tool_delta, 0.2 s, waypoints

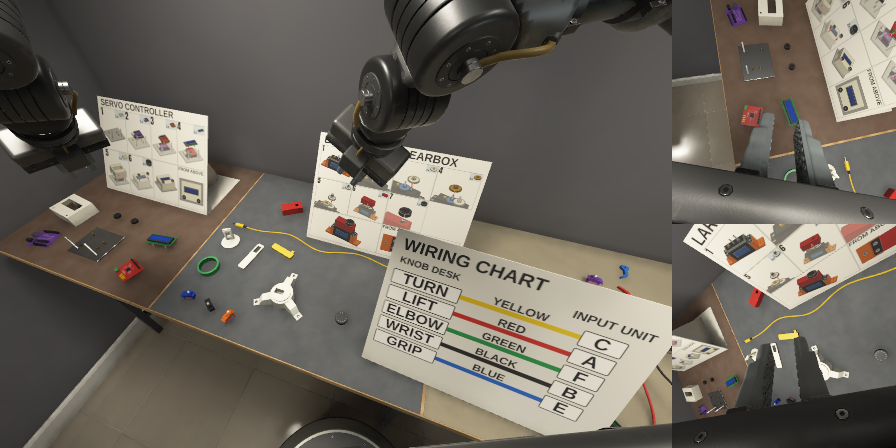R 24 294 390, -21 85 48, 76 46 -47, 21. L -466 294 407, -46 80 38, 66 2 75, 21. Base. Camera 629, 0 74 67, 100 0 0

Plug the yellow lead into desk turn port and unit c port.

R499500500500500500500 L500498500500500500500 B506500452
